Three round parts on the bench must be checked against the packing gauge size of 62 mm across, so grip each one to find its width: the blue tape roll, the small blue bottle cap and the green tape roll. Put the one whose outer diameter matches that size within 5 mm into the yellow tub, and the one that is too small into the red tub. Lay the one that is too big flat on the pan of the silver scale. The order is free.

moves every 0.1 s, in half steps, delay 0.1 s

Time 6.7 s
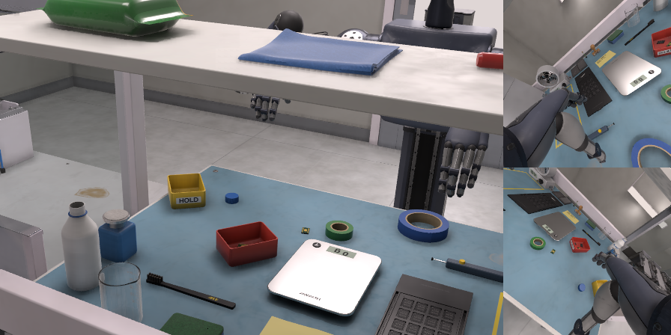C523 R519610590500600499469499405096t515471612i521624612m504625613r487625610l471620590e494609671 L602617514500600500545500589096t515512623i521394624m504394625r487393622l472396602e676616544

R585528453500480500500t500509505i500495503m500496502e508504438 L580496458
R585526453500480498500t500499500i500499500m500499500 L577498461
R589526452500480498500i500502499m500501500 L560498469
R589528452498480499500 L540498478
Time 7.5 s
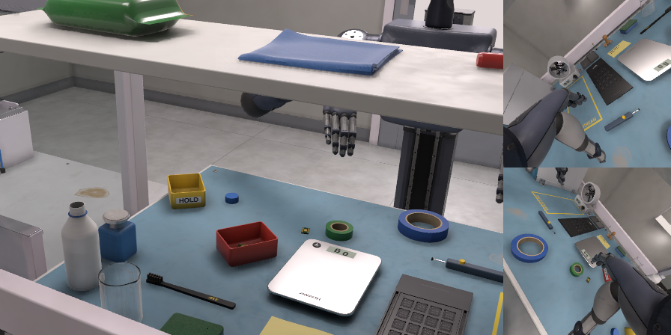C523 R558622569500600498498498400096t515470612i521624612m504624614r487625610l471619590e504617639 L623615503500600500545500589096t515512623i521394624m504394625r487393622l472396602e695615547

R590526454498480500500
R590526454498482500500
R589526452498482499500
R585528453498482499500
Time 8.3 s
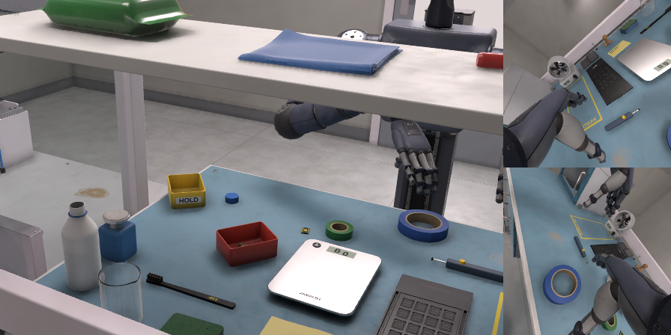C523 R595636549500600497525497403096t515470612i521624612m504624614r487625610l471619590e527623615 L623615503500600500545500589096t515512623i521394624m504394625r487393622l472396602e695614546

R531566482500490498500
R513552493
R503528497
R500508500498500500500
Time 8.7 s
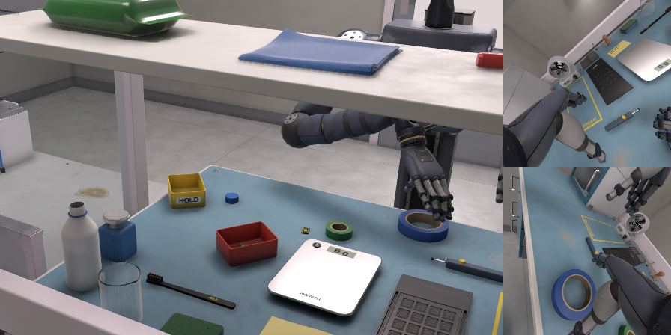C523 R601649545501600497531497405096t515470612i521624612m504624614r487625610l471619590e532629615 L623615503500600500545500589096t515512623i521394624m504394625r487393622l472396602e695614546

hold
hold
R502522501t500502501m500499500r500498502l500499501
R505542503t500504502i500497501m500498500
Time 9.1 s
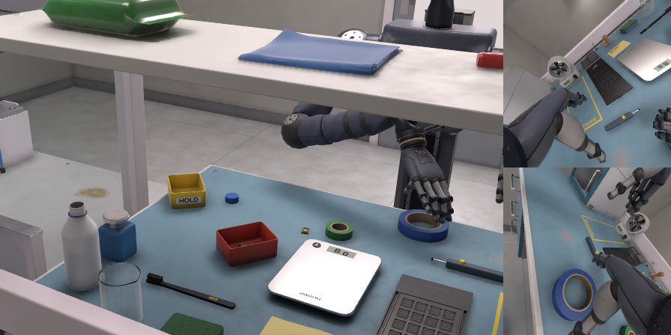C523 R601649545501600496531496405096t515470612i521624612m504624614r487624610l471619590e532630615 L623615503500600500545500589096t515512623i521394624m504394625r487393622l472396602e695615546

R502546501t500502501i500498502m500498502e499516515
R500538500t500504503i500497502m500499501e497510513
R500522502t500509505i500495503m500498501l500501499
R500508502t500499499i501500500m500499500
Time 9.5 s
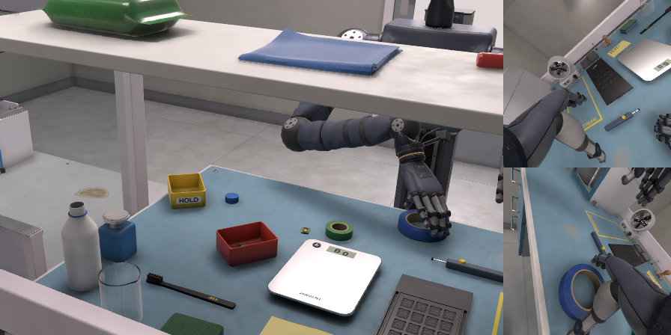C523 R602659546501600497531497405096t515474615i521621614m504622615r487623612l471617592e532633618 L623615503500600500545500589096t515512623i521394624m504394625r487393622l472396602e695614547

Ri500502499
Rt500498499i500499502m500497503r500495503l500495504
Rt500503502i500496503r500494504
Rt500504503i500494504m500496503l500495505
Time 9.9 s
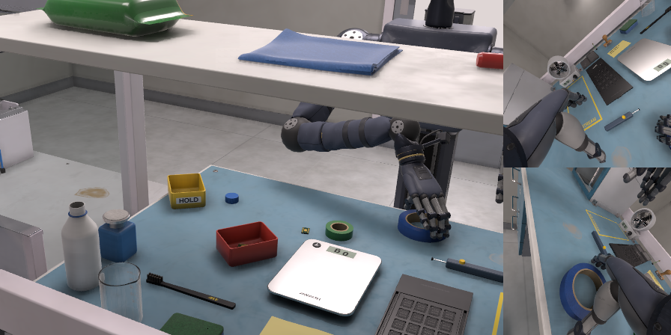C523 R602659546501600497531497405096t515474615i521620616m504620617r488620613l472614595e532634618 L623615503500600500545500589096t515512623i521394624m504394625r487393622l472396602e695614547

Rt500504502i500494504m500495503r500496503l500494505
Ri500495503m500495503r500496503l500491506
Rt500502501i500495503m500496503r500495503l500492505
Rt500502502i500496503m500496503r500495503
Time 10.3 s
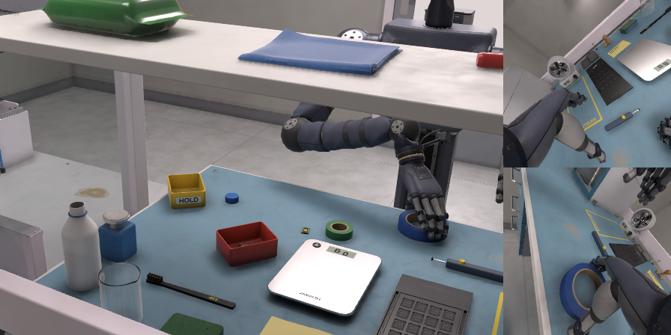C523 R602659546501600497531496405096t515479618i521613620m504614620r488614617l472605602e532634618 L623615503500600500545500589096t515512623i521394624m504394625r487393622l472396602e695614547

Rt500503502i500499500m500496503r500495503l500498501
Rt500503502i500499500m500495503r500495503l500501500
Rt500506503i500498500m500495503r500495502
Rt500505503i500500499m500494502r500494501l501500500
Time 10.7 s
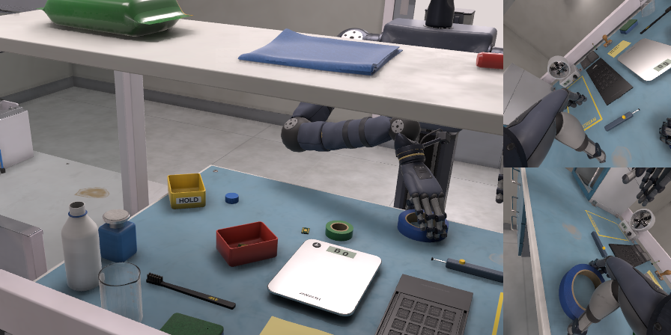C523 R602659546501600496531496405096t515482620i521612621m504610624r488608621l472603603e532634618 L623615503500600500545500589096t515512623i521394624m504394625r487393622l472396602e696614547

Rt500505503i500501499m500494501r500495500l500496502
Rt500504502m500499500r500495500l500496502
Rt500517504i500486505m500495501r500498501l500499500
Rt501535505i500478507m500490502r500495501
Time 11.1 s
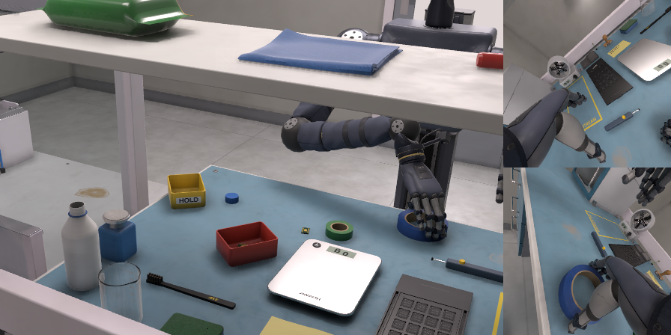C523 R602658546501600496531496405096t515484622i521611622m504608625r487604621l472597606e532634618 L623615503500600500545500589096t515512623i521394624m504394625r487393622l472396602e696614547

Rt502550503i499471507m500485502r500493501
Rm500485501r501494501
Rt501550502i499470506m500483500r501493501l499502499
Rm500482501r501492501
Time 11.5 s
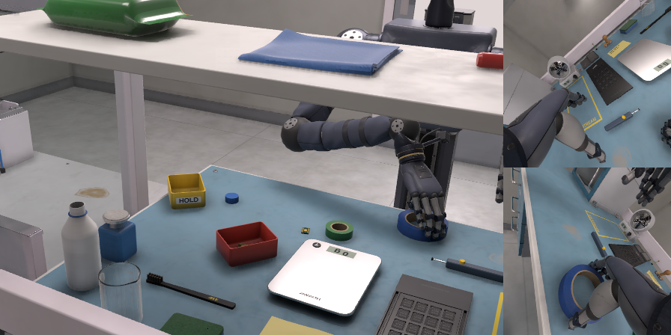C523 R602658546501600496531496405096t516489623i521610623m504607625r487604621l473597606e532634618 L623615503500600500545500589096t515512623i521394624m504394625r487393622l472396602e695614547

Rt500548502
hold
R498500500
R498482500
R498456500
